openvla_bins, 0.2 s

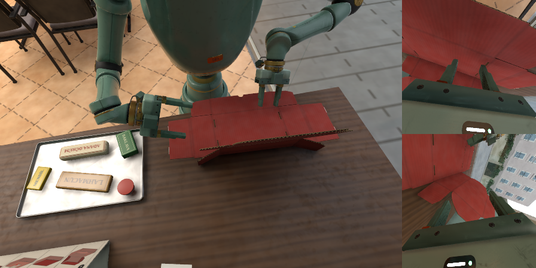R -47 -38 607, 96 12 23, 22 -85 -48, 89. L 253 -117 789, -2 91 40, 99 -4 15, 51. Base. Camera 1482, -5 -50 -86

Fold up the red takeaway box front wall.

128 126 130 146 124 135 200 129 122 131 132 124 130 106 128 128 128
